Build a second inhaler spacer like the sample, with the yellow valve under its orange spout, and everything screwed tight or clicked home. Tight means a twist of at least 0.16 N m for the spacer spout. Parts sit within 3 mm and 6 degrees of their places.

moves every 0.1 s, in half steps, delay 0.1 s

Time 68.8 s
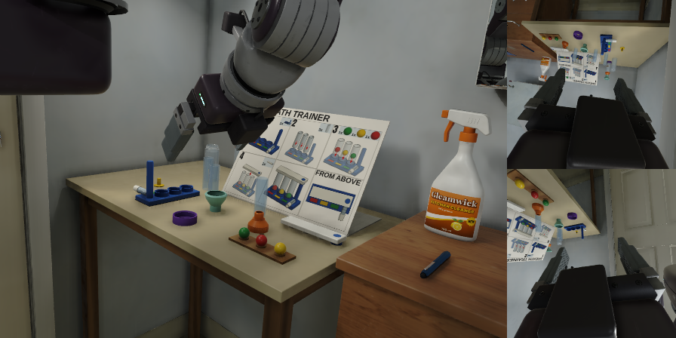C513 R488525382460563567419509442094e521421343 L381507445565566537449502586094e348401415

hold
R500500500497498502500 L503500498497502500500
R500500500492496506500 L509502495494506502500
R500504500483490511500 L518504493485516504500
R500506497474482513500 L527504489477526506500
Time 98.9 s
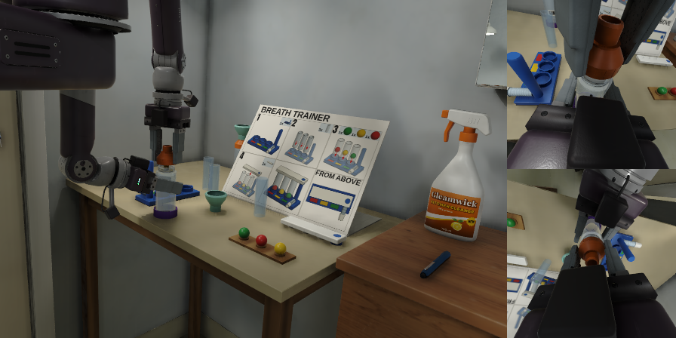C513 R455554478500600500405500532046e453433449 L460569482574530560563499423051e410483442

R499510498
R499508498
hold
R500500500
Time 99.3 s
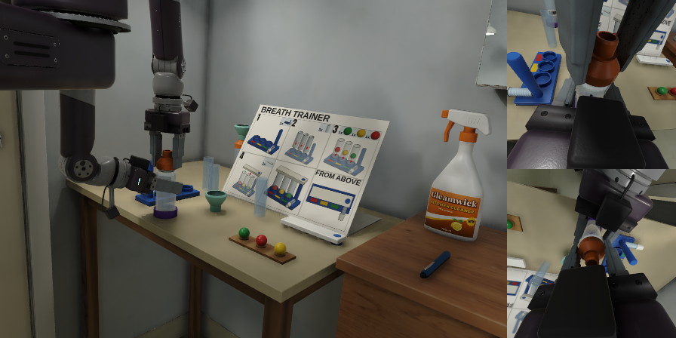C513 R455557478500600500405500532046e453436449 L460569482574530560563499423051e410483442

hold
hold
R500500500502548499500
R499500498502598499500
R500500500500618500500
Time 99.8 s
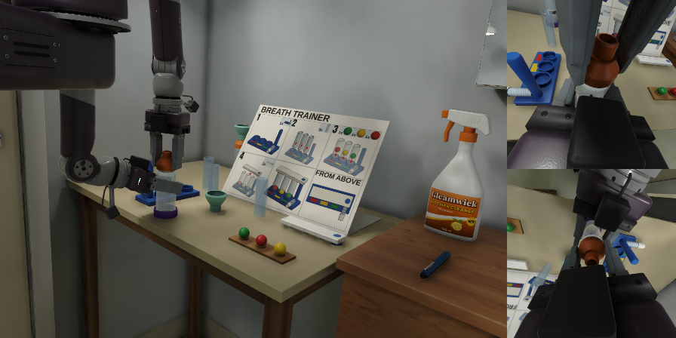C513 R455557478500600500410500544046e453436449 L460569482574530560563499423051e410483442

R500500500500618500500
R500502500502620499500
R500502500502620499500
R500502500500620500500
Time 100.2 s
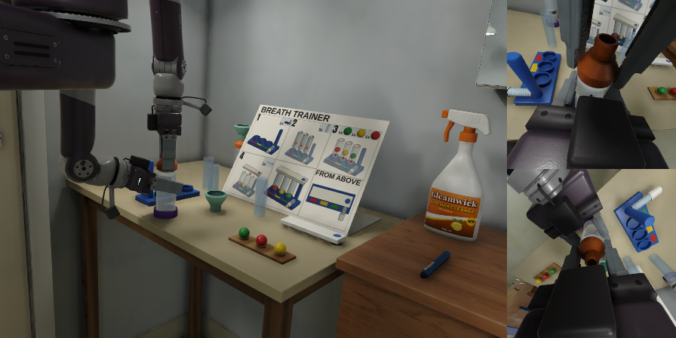C513 R455557478500600500477500597046e453436449 L460569482574530560563499422051e410483442

R500502500500618500500
R500502500502618499500
R502502499502620499500
R502502499500620500500
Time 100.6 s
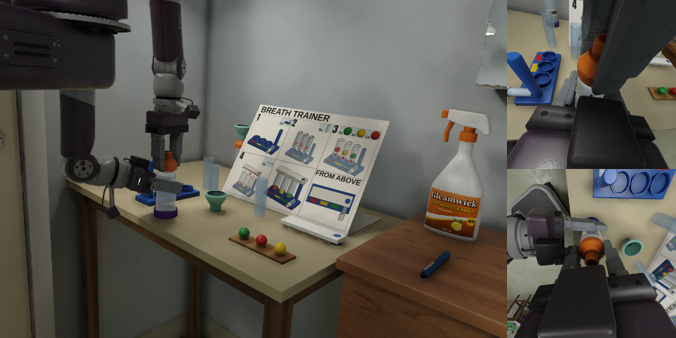C513 R455557479500600500561500579046e453436449 L460569482574530560563499422051e410483442

R502502499500620500500
R502500499500618497500
R502500499500618497500
R502500499502620499500
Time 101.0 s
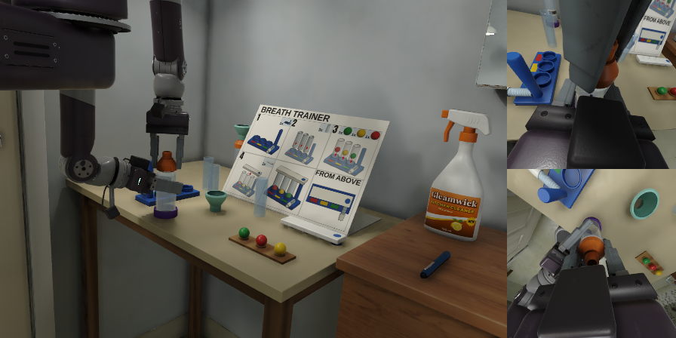C513 R455557479500600500600500503046e453436449 L460569482574530560563499422051e410483442

R502500499502620499500
R502500499499618498500 L498500497501500502500
R502500499499618498500
R500500497500620497500
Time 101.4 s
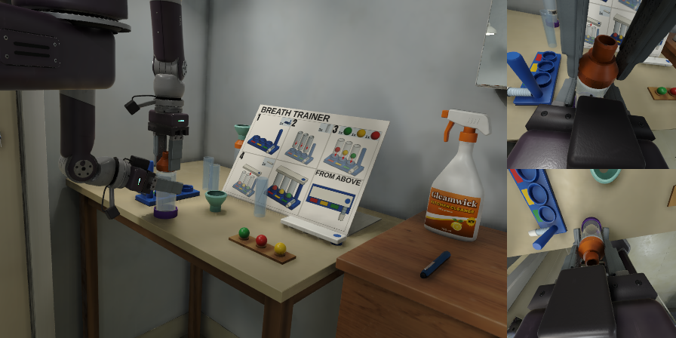C513 R455557479499600500566500425046e453437449 L460569482574530560563499422051e410483442

R500498497500620497500
R500500497499618498500
R500500497500620500500
R500500497500620500500
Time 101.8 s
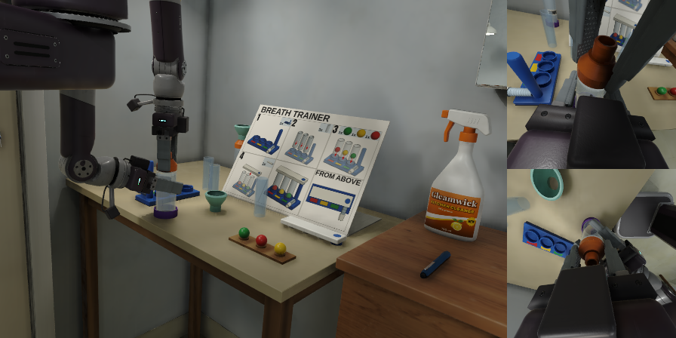C513 R455557479500600500484500401046e453437449 L460569482574530560563499422051e410483442

R500500497499618498500
R499500498499618498500
R498500497500612500515
R499500498500572500512
